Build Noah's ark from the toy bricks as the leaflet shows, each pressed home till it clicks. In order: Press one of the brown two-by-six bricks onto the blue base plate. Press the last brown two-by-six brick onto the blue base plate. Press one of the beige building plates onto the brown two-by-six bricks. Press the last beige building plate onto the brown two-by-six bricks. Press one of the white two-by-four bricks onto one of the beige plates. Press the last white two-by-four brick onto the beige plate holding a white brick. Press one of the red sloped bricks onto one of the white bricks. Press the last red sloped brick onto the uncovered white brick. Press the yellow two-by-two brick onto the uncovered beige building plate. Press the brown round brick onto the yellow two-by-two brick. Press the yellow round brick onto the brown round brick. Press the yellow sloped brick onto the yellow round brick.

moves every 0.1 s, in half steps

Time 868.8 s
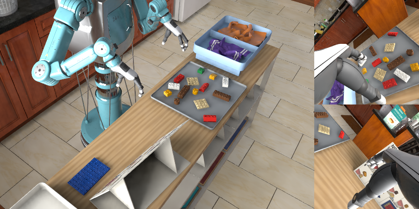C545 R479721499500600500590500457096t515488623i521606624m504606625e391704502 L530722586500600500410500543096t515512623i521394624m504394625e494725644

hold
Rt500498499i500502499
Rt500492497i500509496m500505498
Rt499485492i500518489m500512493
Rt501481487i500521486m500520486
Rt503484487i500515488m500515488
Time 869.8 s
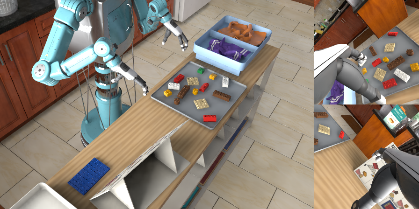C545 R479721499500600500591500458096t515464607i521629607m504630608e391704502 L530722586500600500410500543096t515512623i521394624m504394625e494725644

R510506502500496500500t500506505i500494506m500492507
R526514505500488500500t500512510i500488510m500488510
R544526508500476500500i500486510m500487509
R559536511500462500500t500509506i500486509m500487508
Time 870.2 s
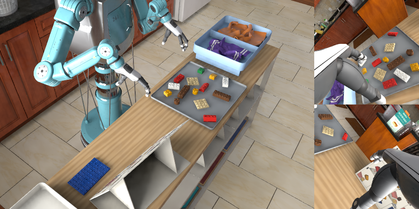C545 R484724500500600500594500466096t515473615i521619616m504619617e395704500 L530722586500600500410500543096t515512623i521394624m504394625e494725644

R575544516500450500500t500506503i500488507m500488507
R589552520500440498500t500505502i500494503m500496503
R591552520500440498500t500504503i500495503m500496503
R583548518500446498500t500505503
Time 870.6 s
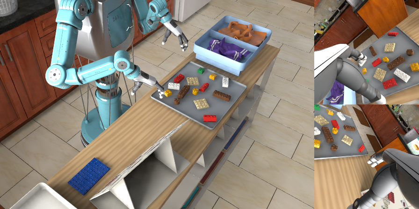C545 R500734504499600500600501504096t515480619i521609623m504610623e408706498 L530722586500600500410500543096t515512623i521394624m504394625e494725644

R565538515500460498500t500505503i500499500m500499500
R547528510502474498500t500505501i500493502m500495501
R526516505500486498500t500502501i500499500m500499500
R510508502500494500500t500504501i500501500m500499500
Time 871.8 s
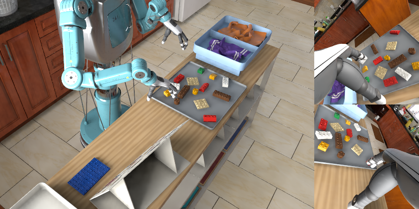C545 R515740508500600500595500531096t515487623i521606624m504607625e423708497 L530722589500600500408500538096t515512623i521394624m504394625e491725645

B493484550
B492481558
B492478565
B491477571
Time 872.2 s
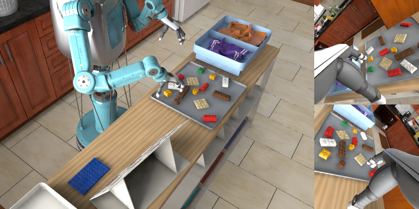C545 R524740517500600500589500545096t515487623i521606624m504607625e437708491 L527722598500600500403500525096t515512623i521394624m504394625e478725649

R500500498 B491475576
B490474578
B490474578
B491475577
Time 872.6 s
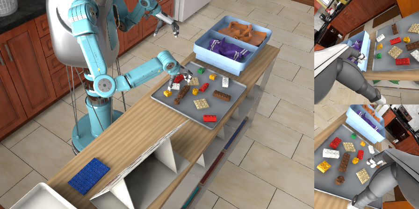C545 R537740533500600500575501566096t515487623i521606624m504607625e457708487 L519722614500600500400500499096t515512623i521394624m504394625e461725650

B491476574
B491478569
B492480562
B493482555
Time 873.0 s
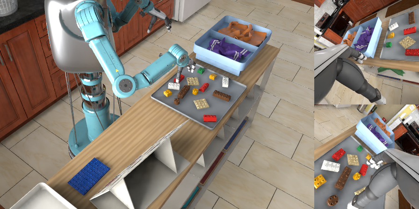C545 R544740548500600500561501579096t515487623i521606624m504607625e476708487 L511722623500600500402500480096t515512623i521394624m504394625e445725648

B494485546
B495488535
B497492524
B498496513
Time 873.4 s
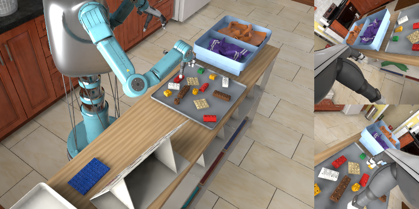C545 R547740559500600500550500587096t515487623i521606624m504607625e486708489 L504722629500600500406500467096t515512623i521394624m504394625e437725645

hold
hold
hold
hold
hold
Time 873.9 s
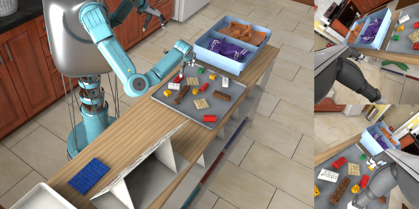C545 R547740559500600500549500587096t515487623i521606624m504607625e487708489 L504722629500600500406500466096t515512623i521394624m504394625e437725645

R500510500e504504496 L500510500e505506512
R500526500e506514492 L500526500e505522512
R500542500e508526490 L500542500e500542498
R502552500e508534490 L502552500e493552482
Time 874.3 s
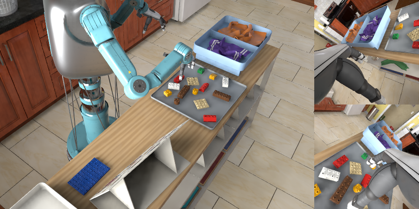C545 R547745559500600500549500587096t515487623i521606624m504607625e487711488 L504727629500600500406500466096t515512623i521394624m504394625e437730646

R500556500e508536490 L500554500e491554478
R500546500500500500500e508536492 L500548500e497550480
R500542500e508534492 L500544500e499548480
R500538500e510532490 L500538500e503546480
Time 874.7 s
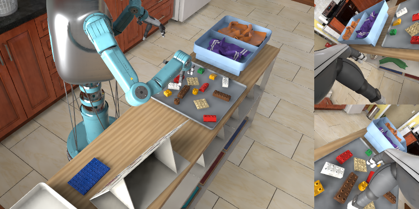C545 R547756560500600500549501587096t515487623i521606624m504607625e489718486 L504737629500600500406500466096t515512623i521394624m504394625e435741642

R500524498e511526487 L500524500e513540483
Re508510492
hold
L498498500
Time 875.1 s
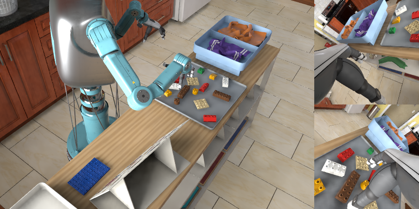C545 R547758559500600500549500587096t515487623i521606624m504607625e491721484 L504740629500600500406500466096t515512623i521394624m504394625e437746640

hold
hold
hold
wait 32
R500502500
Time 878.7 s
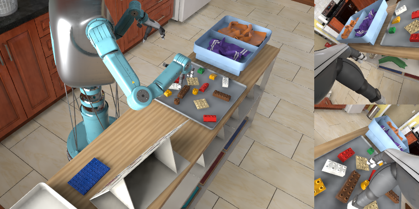C545 R547759559500600500549501587096t515487623i521606624m504607625e490721484 L504740629500600500406500466096t515512623i521394624m504394625e437746640

R500512502
R502526502
R502538502
R502544502
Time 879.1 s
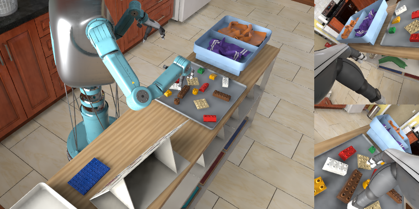C545 R547763560500600500549501587096t515487623i521606624m504607625e490723485 L504740629500600500406500466096t515512623i521394624m504394625e437746640

R502550502
R504550500
R502544500
R500536502
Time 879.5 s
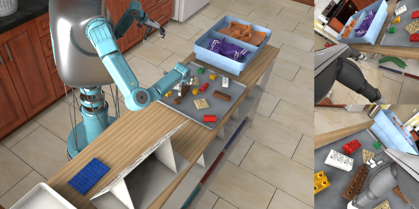C545 R548773560499600500549501587096t515487623i521606624m504607625e488726487 L504740629500600500406500466096t515512623i521394624m504394625e437746640

R500526502
R500516500
R500508500
hold
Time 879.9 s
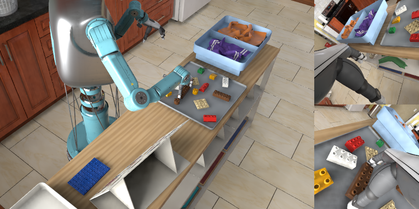C545 R548777560500600500549501587096t515487623i521606624m504607625e487727488 L504740629500600500406500466096t515512623i521394624m504394625e437746640

hold
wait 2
Rt500508502i500498501m500498501
Rt500511502i500495502m500495501
hold
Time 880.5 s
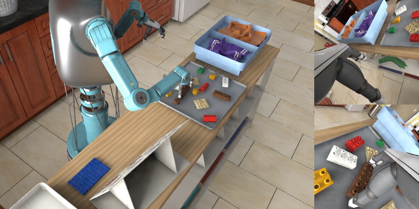C545 R548777560500600500549501587096t515493624i521604625m504604626e487727488 L504740629500600500406500466096t515512623i521394624m504394625e437746640

Rt500502501i501500500m500495500
Rm500496500
Rm500496500
Rt500505501i499499500m500501500
Rt500511502i499495501m500499500
Rt501516502i499492502m500497500
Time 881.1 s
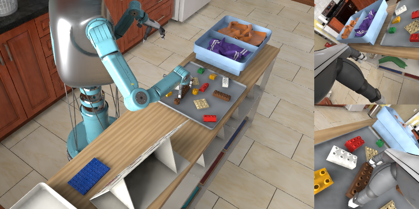C545 R548777560500600500549500587094t515493624i521603625m504601625e487727488 L504740629500600500406500466096t515512623i521394624m504394625e437746640

Rt501516502i500492502m500496500
hold
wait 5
R500494500
R498482500
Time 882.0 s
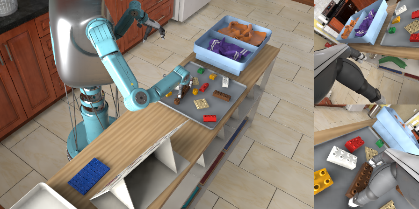C545 R547777560500600500549501587093t515493624i521602625m504600625e487727488 L504740629500600500406500466096t515512623i521394624m504394625e437746640

R496460494
R487446483
R464456454
R440474425502502500500
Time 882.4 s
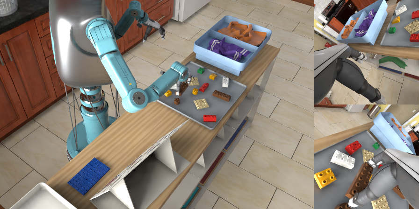C545 R542768553500600500549500587093t515493624i521602625m504600625e486722481 L504740630500600500406500466096t515512623i521394624m504394625e437746640

R430488409
R427492407
R442496427t499515503e468384427
R460498452
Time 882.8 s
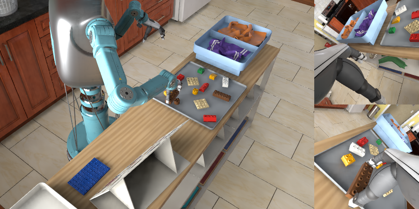C545 R529766537501600501550499587093t514493624i521602625m504600625e475702462 L504740629500600500406500466096t515512623i521394624m504394625e437746640

R474500465
R476500469e497438484
R477500471t502516502e481472489
R477502471
